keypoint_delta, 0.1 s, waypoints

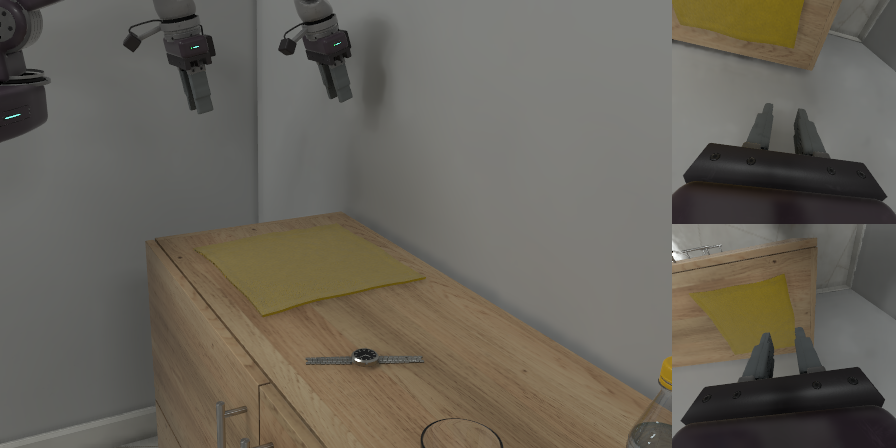R -239 236 1313, 19 98 10, -50 0 87, 32. L 13 234 1463, 29 94 17, -50 -1 87, 32. Camera 1373, 1 33 94, 100 -3 0

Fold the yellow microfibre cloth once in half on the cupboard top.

R499532500502499500502499500 L500532500500499500500500500
